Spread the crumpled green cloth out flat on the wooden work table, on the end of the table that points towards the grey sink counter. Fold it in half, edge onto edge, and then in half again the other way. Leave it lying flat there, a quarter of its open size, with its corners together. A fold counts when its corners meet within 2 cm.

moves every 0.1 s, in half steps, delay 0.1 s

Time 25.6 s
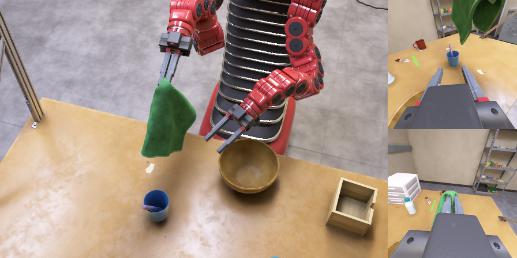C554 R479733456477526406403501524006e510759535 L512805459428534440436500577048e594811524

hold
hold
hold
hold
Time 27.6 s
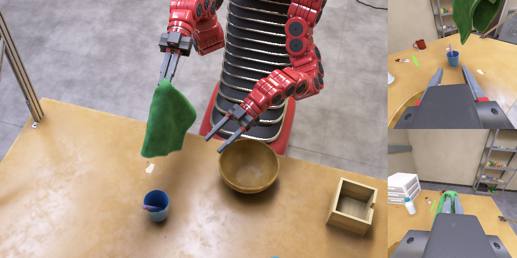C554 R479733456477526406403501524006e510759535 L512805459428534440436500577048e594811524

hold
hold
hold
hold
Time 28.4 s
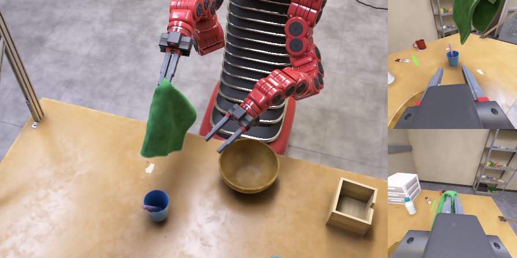C554 R479733456477526406403501524006e510759535 L512805459428534440436500577048e594811524

hold
hold
hold
hold
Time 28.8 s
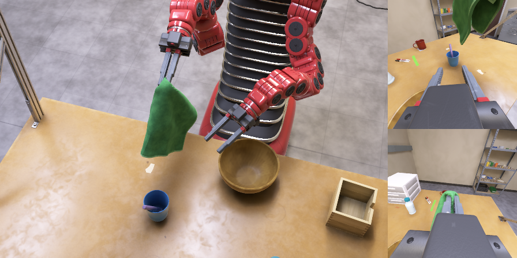C554 R479733456477526406403501524006e510759535 L512805459428534440436500577048e594811524

hold
hold
hold
hold
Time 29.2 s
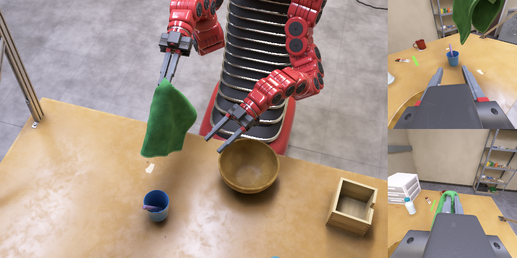C554 R479733456477526406403501524006e510759535 L512805459428534440436500577048e594811524

hold
hold
hold
hold
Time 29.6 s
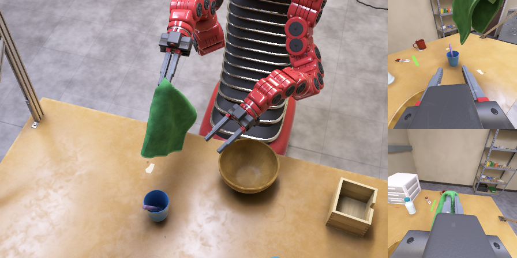C554 R479733456477526406403501524006e510759535 L512805459428534440436500577048e594811524

hold
hold
hold
hold
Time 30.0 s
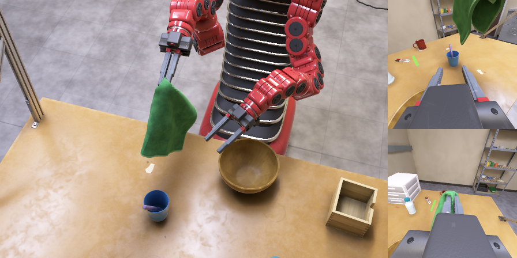C554 R479733456477526406403501524006e510759535 L512805459428534440436500577048e594811524

hold
hold
hold
L488486508497488503500
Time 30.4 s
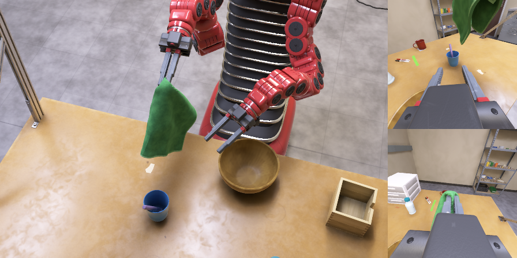C554 R479733456477526406403501524006e510759535 L512805459428534440436500577048e594811524

L476472512494476505500
L463460516492466507500
L461456515491464508500
L455460509491466508500
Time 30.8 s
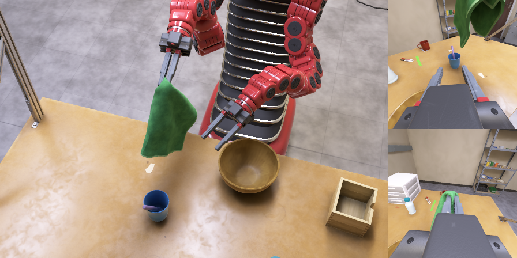C554 R479733456477526406403501524006e510759535 L510803459432532434430500572048e590810526

L449464505492474507500
L438472501
L436480497
L452488496500496500500
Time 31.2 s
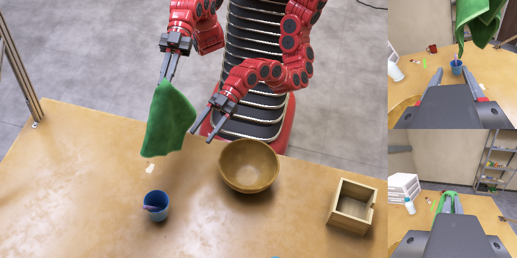C554 R479733456477526406403501524006e510759535 L501797461444526422419500559048e576809530

hold
hold
R503496503 L498498501
hold
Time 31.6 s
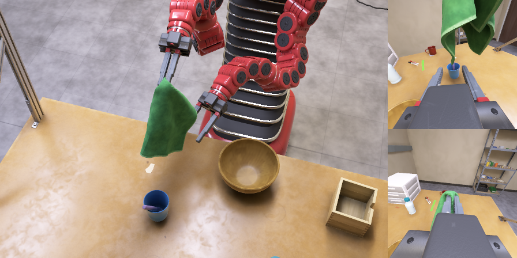C554 R479733456477526406403501524006e510759535 L495795460445526421418500557048e569808530

hold
hold
hold
hold
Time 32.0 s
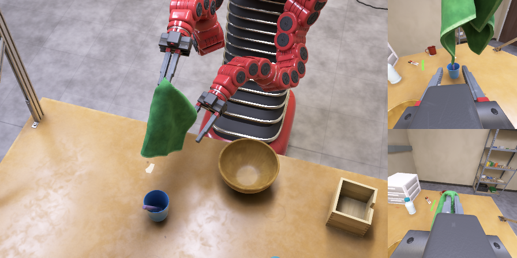C554 R479733456477526406403501524006e510759535 L495795460445526421418500557048e569808530

hold
hold
hold
L488500484
L476502466497500500500
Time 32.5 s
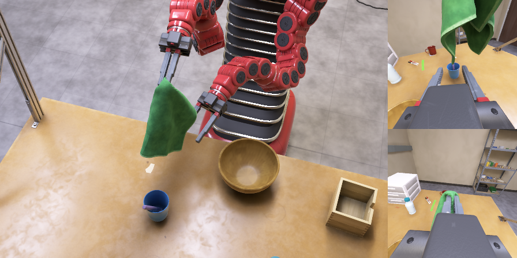C554 R479733456477526406403501524006e510759535 L495796460445526421418500557048e569808530

L464504449
L463500448
L475500461
L484494482498498501500
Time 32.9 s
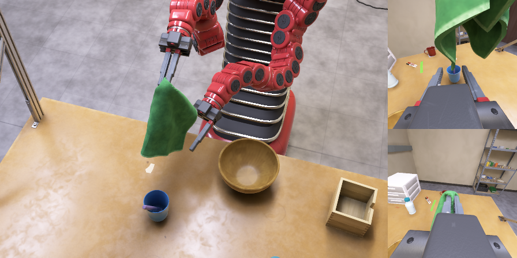C554 R479733456477526406403501524006e510759535 L489797452445526421418500557048e563807529

hold
L498496501498498501484
L501496502500500500500
hold
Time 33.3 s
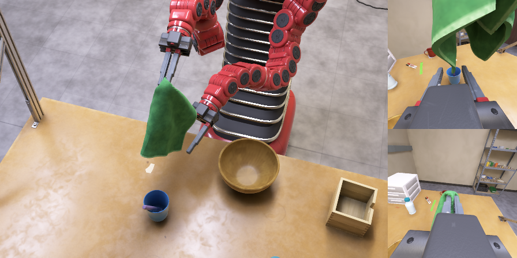C554 R479733456477526406403501524006e510759535 L488797451445526420417500556040e560806528

hold
hold
hold
L501498502500500500484
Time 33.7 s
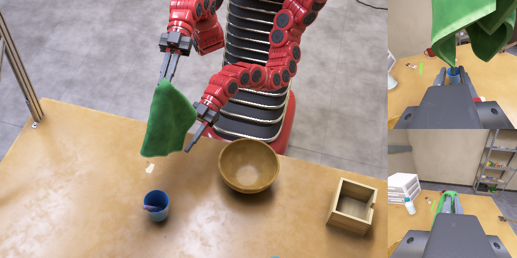C554 R479733456477526406403501524006e510759535 L488797451445526420418500557032e561806528

hold
hold
L501496502
L501496502498500501484
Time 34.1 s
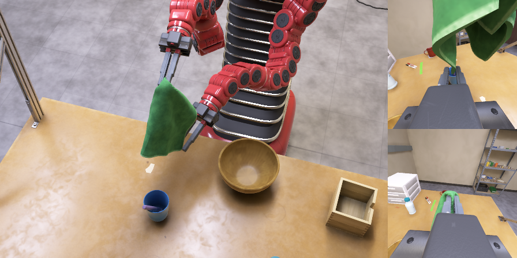C554 R479733456477526406403501524006e510759535 L488797451445526420418500557016e561806528

hold
hold
hold
R487512509500502500500 L507480505
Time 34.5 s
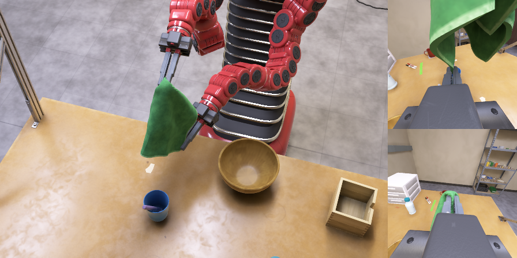C554 R479733456477526406403501524006e510759535 L488797451445525420418500557003e561806528

R459538520500504500500 L518448508
R433564529500508500500 L528418511
R417582535500510500500 L533398511
R414588538501510502500 L536392511e513428473
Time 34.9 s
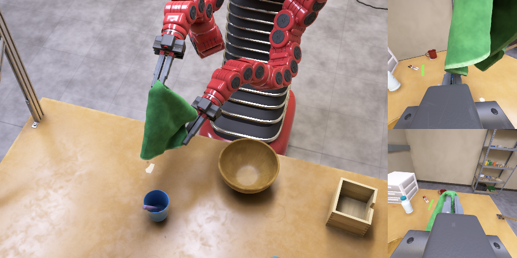C554 R473739459475526407403501526006e509763536 L491789452445525420418500557003e562803527

R418584536500510503500 L532384512
R430578532501510502500 L524382516
R447564527500510500500 L510380518500502500500
R463554521500510500500e505542512 L501374520e484442487
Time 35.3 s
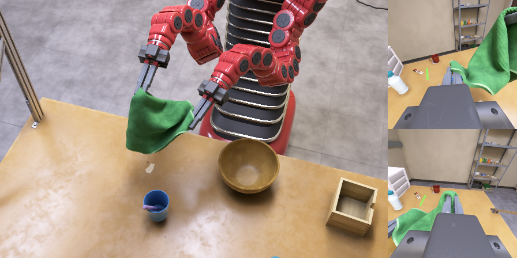C554 R461751464471526408405500530006e505774539 L495774453445525420418500557003e564792523

R480546517500510500500 L491372523500502500500e458402494
R488540513501510502500 L487366525500502500500
R492540512501510502500 L480366525500502497500
R492536509501508502500 L470368526499506496500
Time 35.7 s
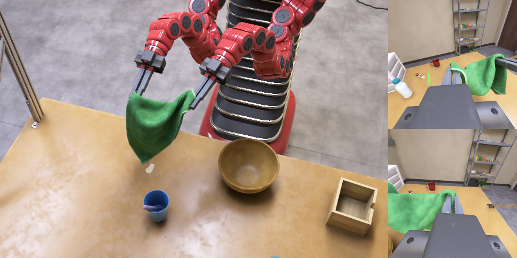C554 R456760467465526410407500536006e508781541 L495752457444525421418499558003e559778522

R489536512500508500500 L477370525
R492530512500508500500 L486392523500502500500
L493426517
hold
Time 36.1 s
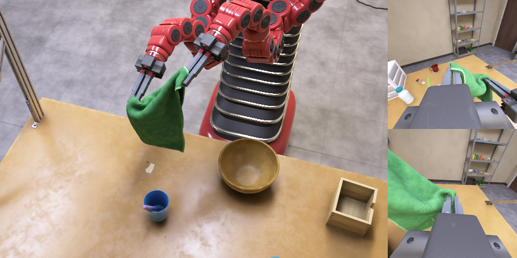C554 R454766469462526411408500540006e510785542 L491733460443526422420500560003e549760525

hold
hold
hold
hold
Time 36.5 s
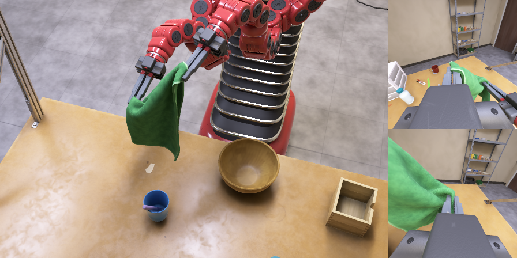C554 R454767469461526412409500541006e511786542 L491730461443526422419500559003e547757526

hold
hold
R504496502 L504496502
hold
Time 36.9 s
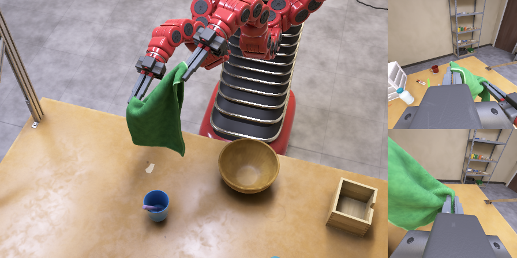C554 R454767469461526412409500540006e511786542 L491730461443526422419500559003e547757526

hold
hold
hold
hold
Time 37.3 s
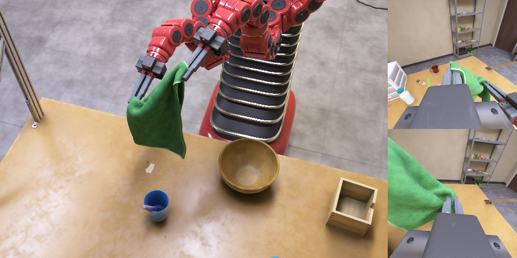C554 R454767469461526412409500540006e511786542 L491730461443526422419500559003e547757526

R501498502500500500522
hold
hold
hold
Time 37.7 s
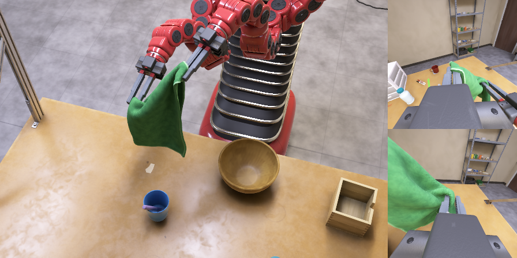C554 R454767469461526412409500540021e511786542 L491730461443526422419500559003e547757526

hold
hold
R503496503500500500528
hold
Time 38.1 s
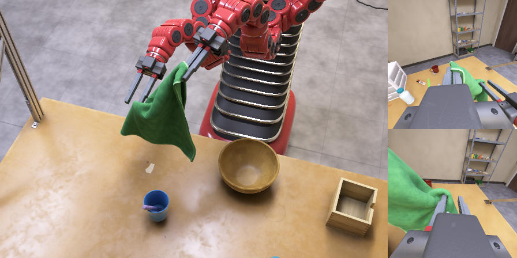C554 R454767469461526412409500540035e511786542 L491730461443526422419500559003e547757526

hold
R503498500
R495500510
R476508534
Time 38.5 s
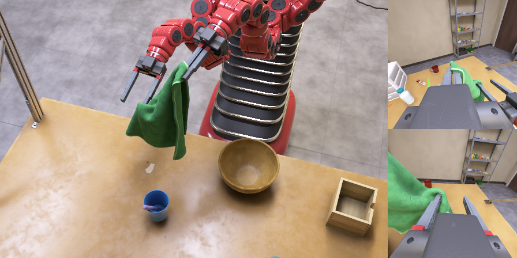C554 R454767469461526412409500540056e511786542 L491730461443526422419500559003e547757526

R456514559
R441520575
R434520583498500501500
R433522584
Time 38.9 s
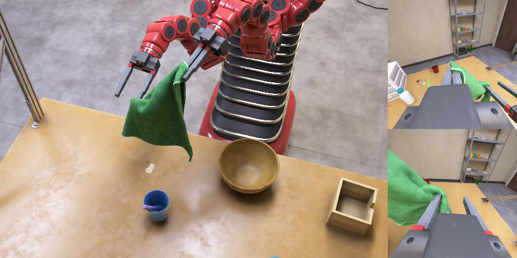C554 R448769477461526412409500540056e507788545 L491730461443526422419500559003e547757526

R442522574
R459512551
R479504528
hold
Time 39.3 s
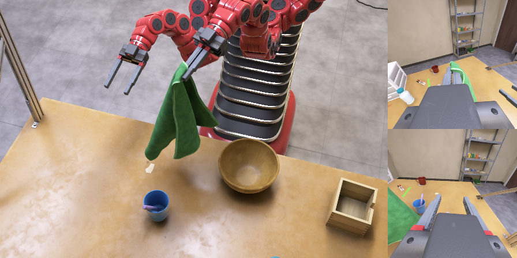C554 R439773488461525411408500540056e500791550 L491730461443526422419500559003e547757526

hold
hold
hold
hold
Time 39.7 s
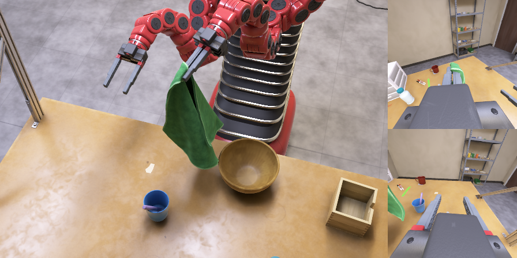C554 R439773488461525411408500540056e499791550 L491730461443526422419500559003e547757526

hold
hold
hold
hold
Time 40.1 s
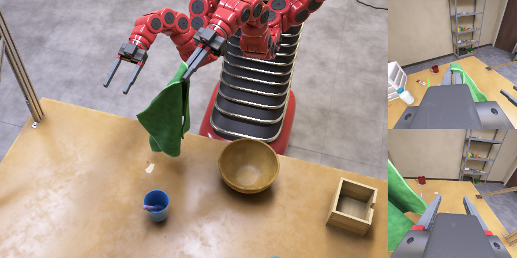C554 R439773488461526412408500540056e499791550 L491730461443526422419500559003e547757526

hold
hold
hold
hold
